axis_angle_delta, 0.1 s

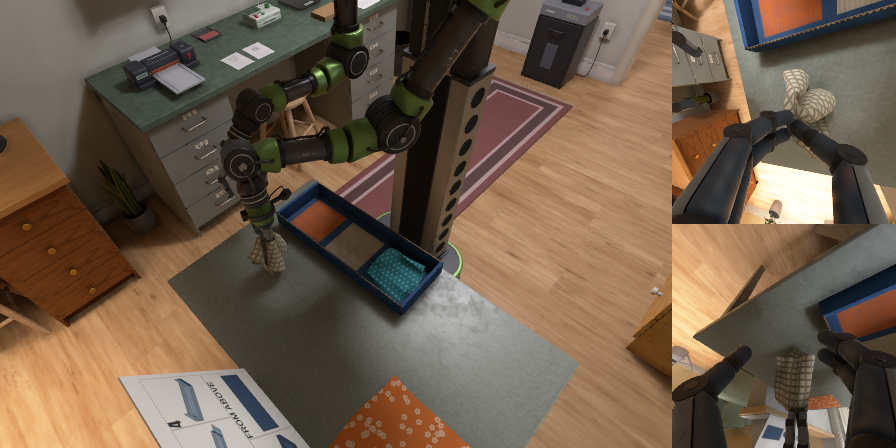R 529 -138 149, 20 30 -93, -92 38 -7, 72, tips 0 -45 145, 12 44 146, -12 45 147. L 585 33 174, -7 -34 -94, 16 93 -34, 0, tips 0 15 144, 12 1 145, -12 1 146. Base. Camera 828 678 950, -38 -52 -77, -75 65 -7

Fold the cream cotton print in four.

right position: -0.8 4.1 -0.1; rotation: 0.99 -0.07 -0.12 9.2; gripper: 6.5; thumb: 0.0 0.2 0.0; index: 0.0 -0.1 0.0; middle: 0.0 -0.1 0.0
left position: -0.1 1.0 0.3; rotation: -0.01 0.00 -1.00 6.5; thumb: 0.0 -0.4 -0.1; index: 0.0 0.3 -0.1; middle: 0.0 0.4 -0.2
base: 0.0 0.0 0.0
